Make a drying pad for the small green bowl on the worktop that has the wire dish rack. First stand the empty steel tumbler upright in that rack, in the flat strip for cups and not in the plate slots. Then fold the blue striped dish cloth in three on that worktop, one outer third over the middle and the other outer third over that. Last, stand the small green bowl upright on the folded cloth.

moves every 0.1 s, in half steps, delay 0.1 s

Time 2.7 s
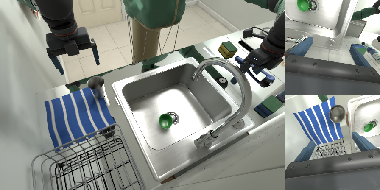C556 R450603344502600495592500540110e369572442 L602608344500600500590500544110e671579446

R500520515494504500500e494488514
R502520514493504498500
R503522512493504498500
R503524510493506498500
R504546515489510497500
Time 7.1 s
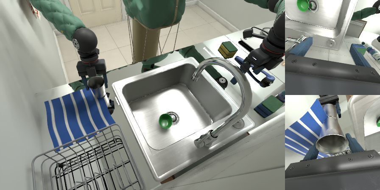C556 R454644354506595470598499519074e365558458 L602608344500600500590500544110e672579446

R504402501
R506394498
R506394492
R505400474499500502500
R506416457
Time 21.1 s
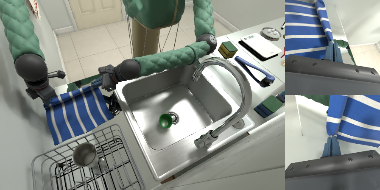C556 R401651333477597496580516443002e368559451 L447650359416555504493483598002e596635430

R523528458 L529526463e487492498
R517522472 L523522473e483494499
R511512487 L515510485e477500500
L508502498
hold
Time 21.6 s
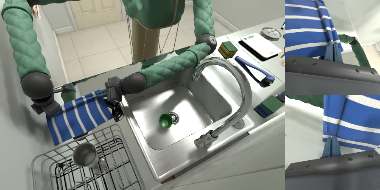C556 R406658324476597498580518443002e368583441 L452656350416554505494482598002e596635430

hold
R499496502
R499496502500500500524 L501498502500500500524
hold
hold
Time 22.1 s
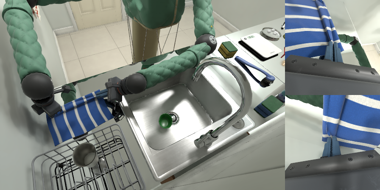C556 R406658324477597498580518443012e369584440 L452656350416554505494482598002e596635430

hold
hold
hold
R503492495496502499504 L505492496498500499504
R510482478491502496500 L515482481493498496500
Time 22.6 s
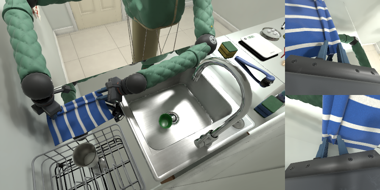C556 R406658323477597498580518443030e369584440 L452656350416554504494482598030e596635430

R513470471486508496500 L521472473488490493500
R512462478486520496500 L518464474488478493500
R509454487488530495500 L513458480490470493500
R507454490489534497500 L512454482490466493500
R508462485489534499500 L515464481492466494500
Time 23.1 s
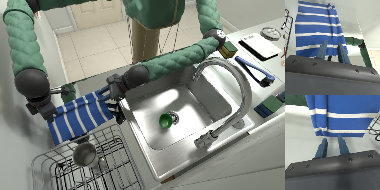C556 R409649317479597491569508428030e369589439 L456648343420558485476492597030e602625427

R513476480491534498500 L522476475493464496500
R517492470493536498500 L527490471495464497500
R523506464496536499500 L532502468498464499500
R528512459496536501500 L538510464498464499500
R530512458496536501500 L540512466498464499500
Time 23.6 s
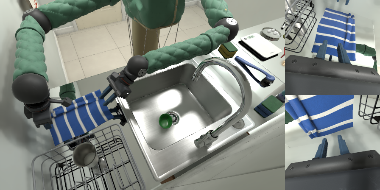C556 R414647307477597493538502408030e379615427 L464646333434559454442498582030e609607424

R530512460496534501500 L541512468498464499500
R526510466496530501500 L536510473498466501500
R520506474496524501500 L527506480498474501500
R507500490498512501500 L512502492498488499500
L502498501
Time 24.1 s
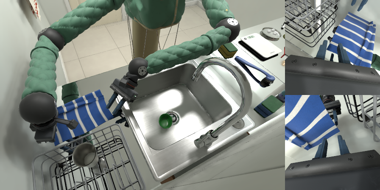C556 R419650298476597496515500401030e391626417 L472649326448559438424500564030e610608425

hold
hold
hold
R503498503
R501498504 L501500504
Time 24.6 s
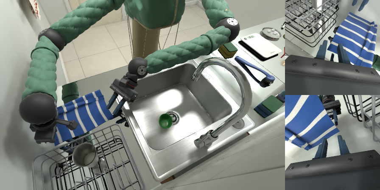C556 R419650298476597496515500401030e391626416 L472649326448559438423500564030e610608425

hold
hold
R499496504 L499496504
hold
R500496506500500500495 L499496504500500500495
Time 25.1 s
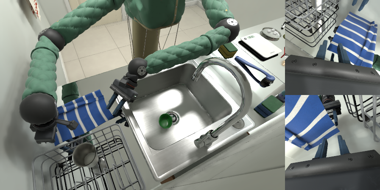C556 R419651298476597496515500401030e390626417 L472649326448559438424500565030e610609425

R497496526501494498500 L490496517500504500500
R495494547502490493487e467482530 L476496534500510500487e481498499
R491492563502486491500e447448546 L468494547500514500500
R488492574501484489500e437420555 L463494554500518500500
R489492578503484489492e442412558 L461496555500518500492
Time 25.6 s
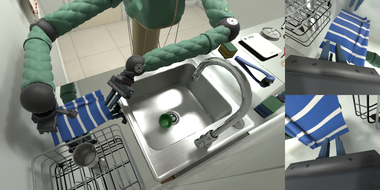C556 R418651309481598496524500403017e381619425 L466649333443559443429500571017e610607424

R491492571503484489500e456408550 L464496550500516500500
R493494564504484491500e466386541 L468496547500516500500
R492496567503484489500e475378543 L469498546500516500500
R490494576503484489500e483384549 L464502550500516500500
R489500586504482486500e488386553 L460506551500514500500
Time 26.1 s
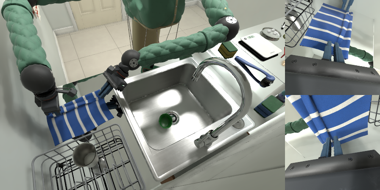C556 R416651328491600497539500408009e368575444 L455649347434559453442500582008e608606424

R487514572504488491503e495432535 L468516542500508500503
R492528546501496496503e499480511 L476524526500504500503
R498536521499500498495 L486532510502502499503
R496536509 L493530504502500501495
R501520502 L501516502
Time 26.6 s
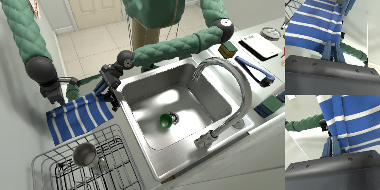C556 R414658339495600497544499410004e367562451 L450656353432559456446500584003e604610424

L504502505
R504496505
R502494506500500500497
hold
R499496502500500500506
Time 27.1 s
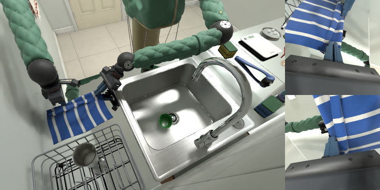C556 R414659339495600498544500410000e367563451 L450657353432559456445499584003e605612425

hold
R501496502
hold
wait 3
R502494501 L501496504
hold
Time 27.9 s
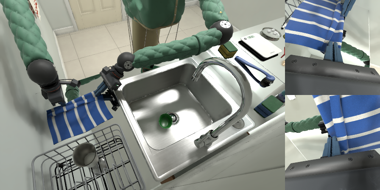C556 R414659339495600498544500410002e367563451 L450657353432559456445499584003e604612425

hold
L501496504
hold
R501496498 L504496499
R504496484 L509496489498500499500
R506496471 L513496480
R507494465501500502500 L512496478
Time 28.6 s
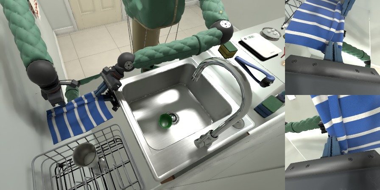C556 R415659337495600498544500410002e367565449 L451657352432559456445500584003e605612425

R507494467 L512496478
R503494468 L515494479
R502492470 L515492481
R501492468 L515492481
R499492467 L515492481
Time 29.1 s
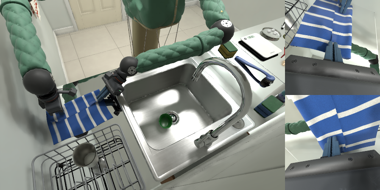C556 R416659327495600498544501410002e368580443 L454657345432559456445500584003e605610424

R499494467 L515492479e485494498
R501486466499504502507 L517486479498496501507
R502470464496510507500 L524472476498488501500
R506462461495516512511 L531466477500482500513
R508464456494520514500 L537468475500478500500
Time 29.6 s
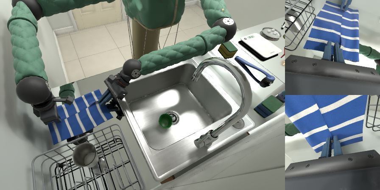C556 R416656317493600498541501409008e371598436 L459654338434558453442500582009e607607424

R513474451494520514509 L540476472500476500509
R518486447494522514500 L541484470500476500500
R523494448496520514505 L540490472500476500506
R520494459495516512500 L533496478500480500500
R514494475496510509500 L523494487498488501500
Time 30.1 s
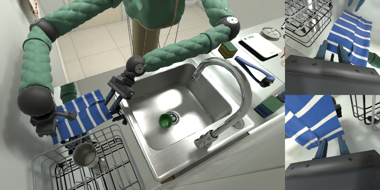C556 R419651302480598496522501403030e384619421 L469649329446559440426500567031e610607424

L510494497498494499500
R501496502
L500496506500500500500
hold
hold
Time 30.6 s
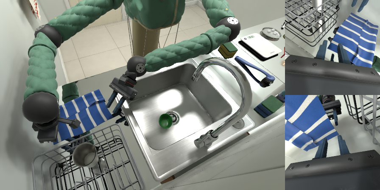C556 R421650299476597496518500402030e389622417 L472648327450559436422501563031e610607424

R501496502
R499496502 L499498502e479500498
hold
R499496504
hold
